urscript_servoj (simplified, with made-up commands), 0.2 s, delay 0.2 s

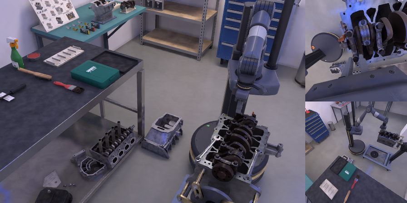R joints 13 42 66 0 72 93, 576 -121 1022, 0 0 -100, 96 -29 0, 21. Torso joints 530. Base. Camera 1714 -376 1864, -80 -10 -60, -14 99 2
servoj([0.2332, 0.7246, 1.1582, 0.0028, 1.2610, 1.6279])
rq_move(207)
set_torso([0.530])
set_base([0.000, 0.000, 0.0000])

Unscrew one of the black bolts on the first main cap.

servoj([0.2336, 0.7237, 1.1602, 0.0042, 1.2598, 2.3035])
